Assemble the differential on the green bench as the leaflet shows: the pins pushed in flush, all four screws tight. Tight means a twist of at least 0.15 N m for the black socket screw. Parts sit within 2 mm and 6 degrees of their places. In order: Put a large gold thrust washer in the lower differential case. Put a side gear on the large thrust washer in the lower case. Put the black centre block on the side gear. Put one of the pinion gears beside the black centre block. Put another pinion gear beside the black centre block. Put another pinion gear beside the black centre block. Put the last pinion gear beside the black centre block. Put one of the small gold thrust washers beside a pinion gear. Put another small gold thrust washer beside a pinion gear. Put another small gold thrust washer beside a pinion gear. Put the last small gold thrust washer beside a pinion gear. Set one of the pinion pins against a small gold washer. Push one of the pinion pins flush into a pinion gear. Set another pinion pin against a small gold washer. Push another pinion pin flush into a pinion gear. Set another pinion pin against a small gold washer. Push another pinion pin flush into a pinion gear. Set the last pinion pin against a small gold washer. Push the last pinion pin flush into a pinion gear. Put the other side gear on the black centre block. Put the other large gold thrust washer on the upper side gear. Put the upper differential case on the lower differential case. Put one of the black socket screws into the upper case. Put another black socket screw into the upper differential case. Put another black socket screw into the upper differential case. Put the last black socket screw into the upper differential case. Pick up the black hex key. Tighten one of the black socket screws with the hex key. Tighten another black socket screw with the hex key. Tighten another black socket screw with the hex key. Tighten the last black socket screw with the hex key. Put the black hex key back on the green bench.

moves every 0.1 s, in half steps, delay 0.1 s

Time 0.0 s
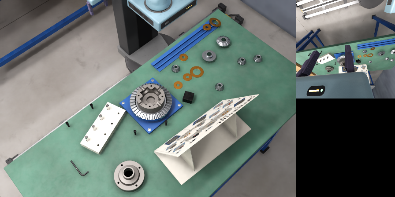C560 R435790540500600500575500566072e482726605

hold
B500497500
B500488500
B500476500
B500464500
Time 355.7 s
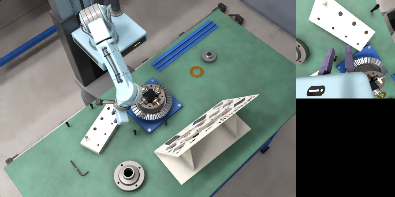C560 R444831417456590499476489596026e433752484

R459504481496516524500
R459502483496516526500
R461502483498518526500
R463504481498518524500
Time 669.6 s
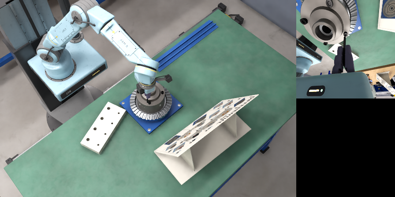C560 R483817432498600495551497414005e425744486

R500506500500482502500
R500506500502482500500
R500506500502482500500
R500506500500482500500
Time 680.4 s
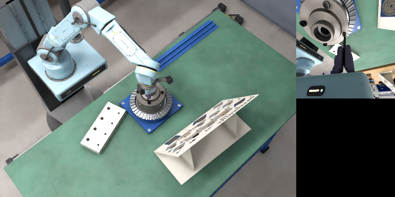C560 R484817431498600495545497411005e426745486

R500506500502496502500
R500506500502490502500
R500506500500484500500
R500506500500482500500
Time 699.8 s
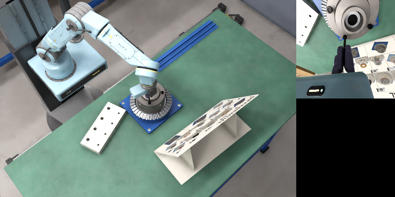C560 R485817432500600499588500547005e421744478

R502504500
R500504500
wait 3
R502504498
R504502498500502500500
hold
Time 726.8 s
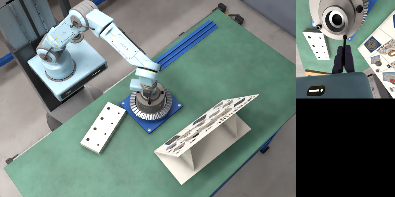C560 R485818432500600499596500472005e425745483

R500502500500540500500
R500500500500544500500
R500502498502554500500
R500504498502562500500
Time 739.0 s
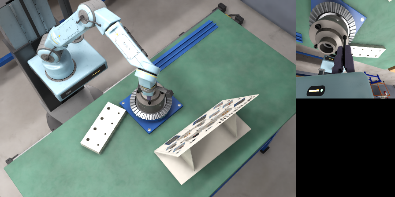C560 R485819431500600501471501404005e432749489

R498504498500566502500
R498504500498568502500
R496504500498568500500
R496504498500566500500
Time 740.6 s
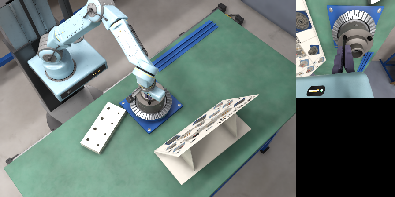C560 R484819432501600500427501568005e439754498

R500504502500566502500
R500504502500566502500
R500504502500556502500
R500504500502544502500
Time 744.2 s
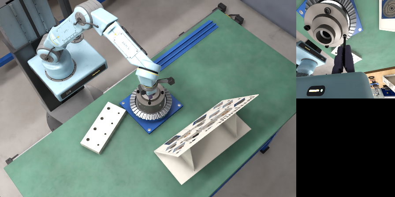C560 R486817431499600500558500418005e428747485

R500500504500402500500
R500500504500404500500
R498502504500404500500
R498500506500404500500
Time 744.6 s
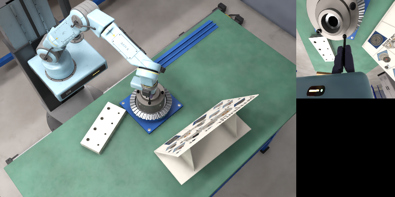C560 R486818432500600500598500480005e425745482

R498500504500404500500
R498500502500404500500
R498500502500410500500
R500500502498424500500
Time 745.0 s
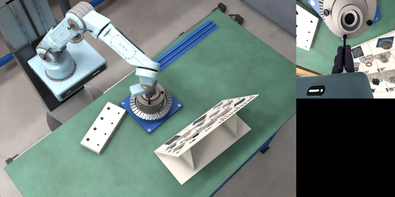C560 R485818432500600500587500549005e422744478

R500500502498442500500
R498498500500460500500
R498498500500480500500
R500500500500494500500
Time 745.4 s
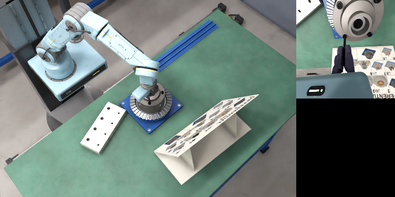C560 R485817432500600499567501574005e420743477

hold
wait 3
R498500500
hold
R500502500
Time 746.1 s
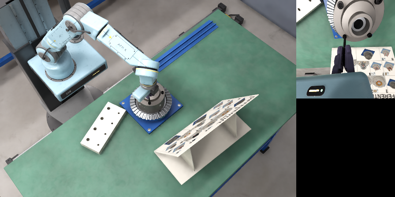C560 R485818432500600499566501575005e420743477

R500504500
hold
R500502500
hold
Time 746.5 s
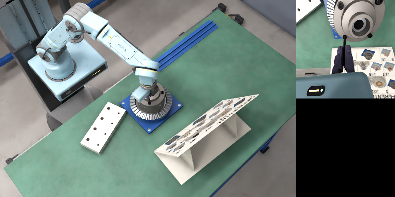C560 R485818432500600499567501575005e420744477

R500504500
hold
R500500500
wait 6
R500498500
R500496500
R500498500
R502502500
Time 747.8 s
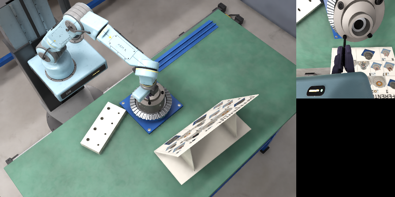C560 R485818432500600499567501575005e420743477

hold
R500502498
R498502498
R500504500
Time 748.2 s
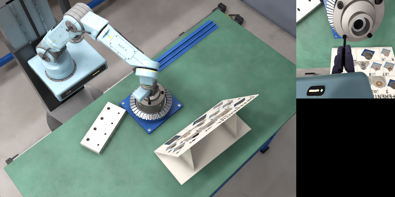C560 R485818432500600499567501575005e420744477

R500504500
R500504500
R500504500
R500504500
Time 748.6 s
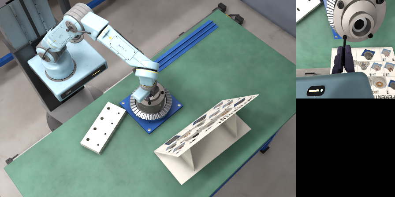C560 R485819432500600499567501575005e421744477

R500504500
hold
hold
R500504500502508500500
R502504500500532500500
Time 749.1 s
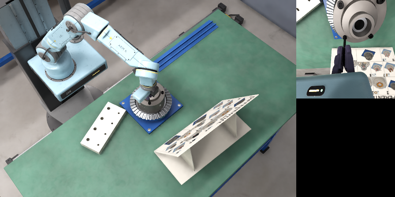C560 R485819432500600499567500574005e421744477

R502504500500554500500
R502504500500564500500
R504504498502568500500
R504504498500568500500
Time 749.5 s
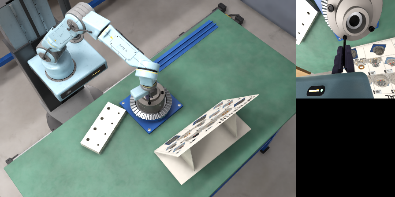C560 R485819432500600499588500548005e422744479

R504504498500566500500
R504504498500568500500
R504504498500568500500
R502504496500568498500
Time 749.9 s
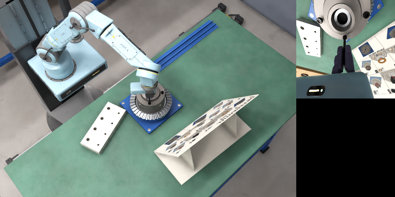C560 R486819432499600500600501491005e426746482

R502504496500566498500
R502504496500566500500
R502504498498568500500
R502504496498568498500
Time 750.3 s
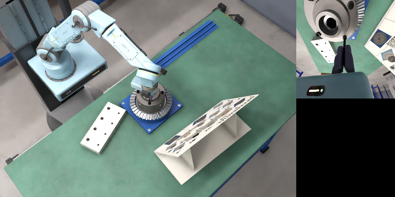C560 R486819431499600500583501445005e428747484

R502504496498568498500
R502504496500568500500
R502504496498568500500
R500504496498568498500
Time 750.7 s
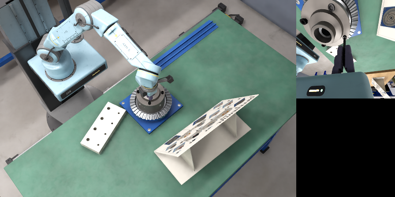C560 R486819431498600501545501411005e430748486

R500504496498568498500
R500504496498568498500
R500504496498564500500
R500504496498554500500
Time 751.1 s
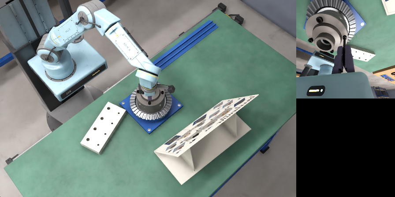C560 R485819431499600501496501400005e432749488

R502504496498548500500
R500504496498544498500
R500504496498542498500
R500504496498542500500
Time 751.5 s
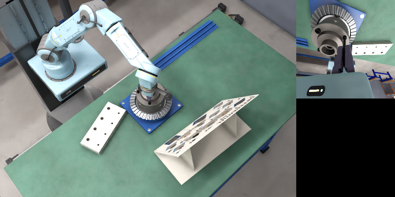C560 R485819430499600501465501406005e433750489

R500504496498542500500
R500504496498542500500
R498504498498542500500
R498504498496542500500
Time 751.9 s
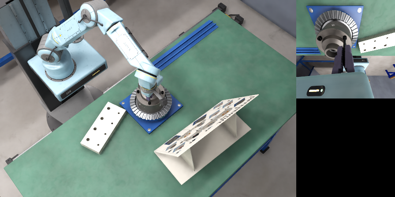C560 R485819430499600502438501422005e434750490

R498504498498542500500
R498504498498540500500
R500504498498542502500
R500504498498542502500
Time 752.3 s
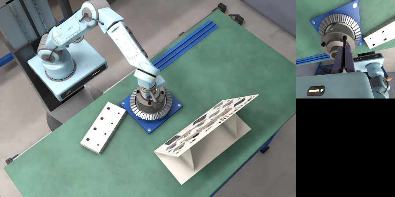C560 R484819430500600501417501444005e435751492

R498504498498540500500
R498504498498542500500
R498504498498542500500
R500504498498542502500
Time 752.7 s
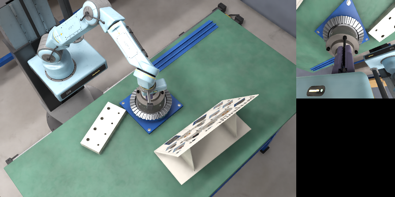C560 R484819431500600501403500477005e436752494

R498504498500542502500
R498504498500542500500
R498504500498540500500
R500500500500494500500
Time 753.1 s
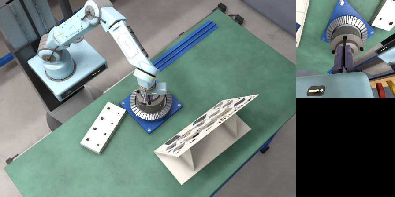C560 R484819431501600501400501507006e437752495

hold
hold
hold
hold
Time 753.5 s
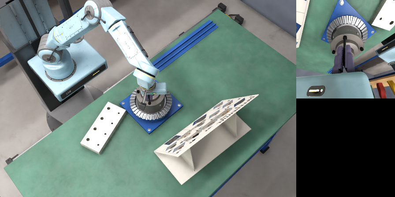C560 R484819431501600501400501500005e436752494

R500500498500504500500
hold
R500502500500504500500
R500500502498506500500
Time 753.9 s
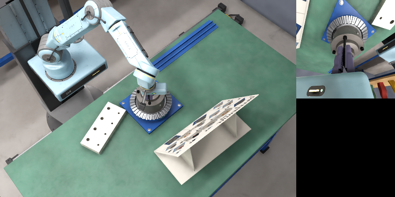C560 R484819431501600502400501502005e437752494

hold
hold
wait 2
R500500500502500500500
hold
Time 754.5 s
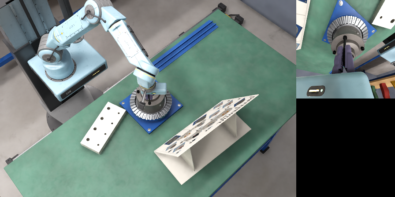C560 R484819431500600501400500504005e437752495

hold
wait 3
R500502500502504500500
R500502500502508500500
R500500498502508500500
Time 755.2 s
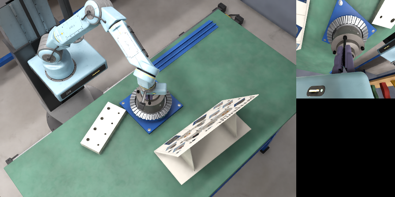C560 R484819431500600501400500506006e437752495

R500500498500508500500
hold
hold
hold
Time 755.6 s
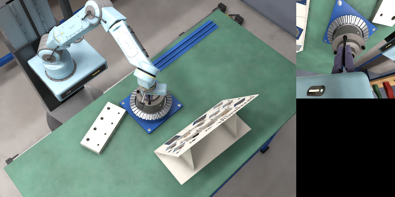C560 R484819431500600501400500509006e437753495

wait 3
R498500498500494498500
R500500496500486498500
R500502498500482500500
R500500498500484500500
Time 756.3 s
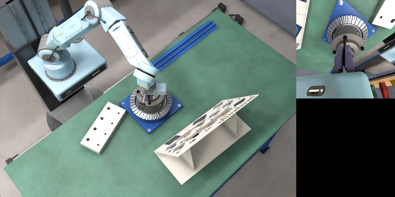C560 R484819431500600502400500500006e437752494

R500498500500490500500
R500494500
R500488500
R498486500
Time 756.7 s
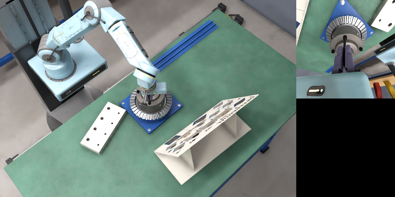C560 R484819430500600502400500496005e436752494

hold
R500498502498500500500
hold
hold
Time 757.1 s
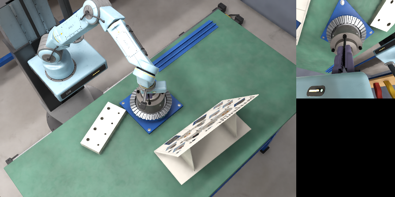C560 R484817431500600501400500496005e436751494

R502498500500484500500
R502496500500468500500
R502494500500462500500
R502492498500462500500
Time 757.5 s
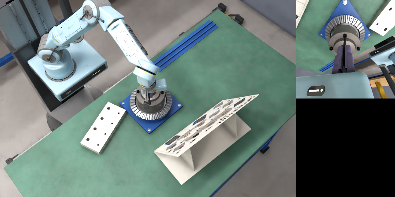C560 R484816431500600501403500476005e435751494

R500490500498464500500
R500488500498464500500
R500488500500462500500
R500490498500462500500
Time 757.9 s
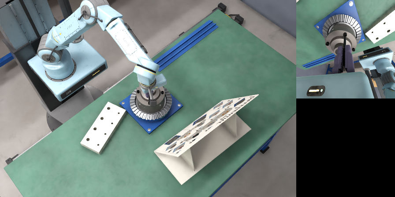C560 R484814431500600500414500449005e433749493

R502488500500464500500
R504486504500464500500
R502486502500464500500
R500486502500464500500
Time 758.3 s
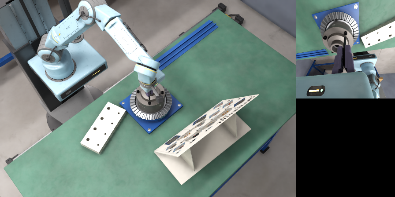C560 R485812431500600500429500430005e432748492

R502488506500464500500
R503490508500462500500
R503490508500462500500
R501492510500464500500
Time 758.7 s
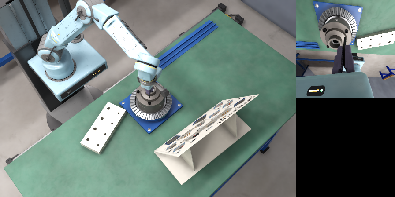C560 R485809433500600500455500411005e430746491

R501496512500464500500
R501500512500464500500
R503500512500464500500
R503498514500464500500
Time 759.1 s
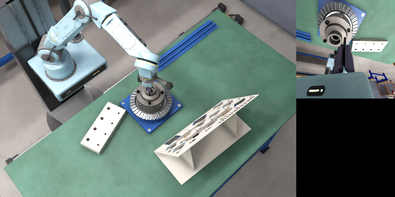C560 R486808435501600500482500402005e428745492

R503500516500462502500
R503500516500464502500
R503500514500464500500
R501500514500462500500
